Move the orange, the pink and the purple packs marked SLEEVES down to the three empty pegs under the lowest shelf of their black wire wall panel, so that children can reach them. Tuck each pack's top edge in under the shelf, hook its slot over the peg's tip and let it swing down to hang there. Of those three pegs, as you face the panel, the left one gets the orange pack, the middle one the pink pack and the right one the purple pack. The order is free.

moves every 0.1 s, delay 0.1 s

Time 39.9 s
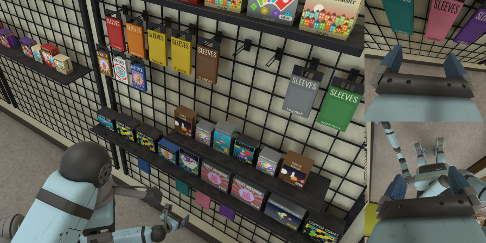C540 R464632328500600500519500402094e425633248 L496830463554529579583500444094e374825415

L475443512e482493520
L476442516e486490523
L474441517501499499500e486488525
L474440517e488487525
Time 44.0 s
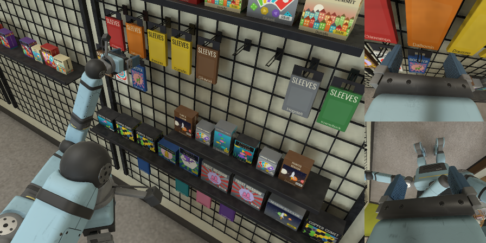C540 R464632328500600500519500402094e425633248 L446650534556514582583500444094e381733478

L512499519
L511499518
L511499516
L510500514
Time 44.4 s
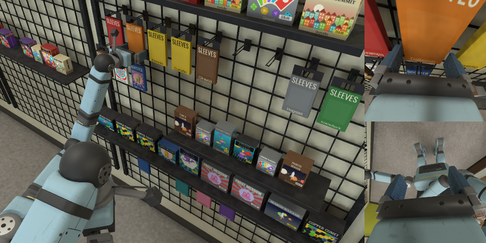C540 R464632328500600500519500402094e425633248 L452649544555514582583500444094e388729476

L506500508
hold
hold
L500500500500501500486
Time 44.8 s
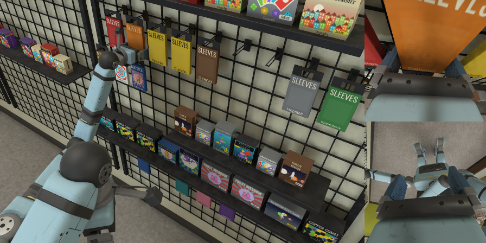C540 R464632328500600500519500402094e425633248 L455649547556514582583500444094e390728476

hold
hold
hold
L499499500
L498495499
